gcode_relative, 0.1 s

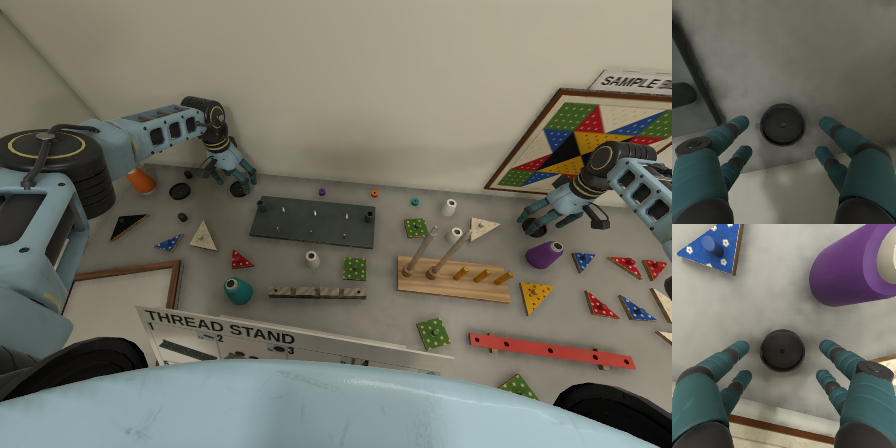R 525 -501 37, 0 1 -100, -30 95 1, 72, tips 19 -44 131, 19 45 131, -19 45 131, -19 -45 131. L 592 334 37, 0 0 -100, 30 96 0, 72, tips 19 44 131, 19 -44 131, -19 -44 131, -19 44 131. Base. Head 5 59. Camera 123 5 623, 51 4 -86, 9 -100 0

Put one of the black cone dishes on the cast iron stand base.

T1 G91 G1 X0.0 Y0.0 Z0.0 A0.0 B0.0 C0.0 S70.9
T1 M100 (thumb) 0.0 -3.9 0.4
T1 M100 (index) 0.0 4.1 -0.3
T1 M100 (middle) 0.0 4.1 -0.3
T1 M100 (ring) 0.0 -4.1 -0.3
T2 G91 G1 X0.0 Y0.0 Z0.0 A0.0 B0.0 C0.0 S72.9
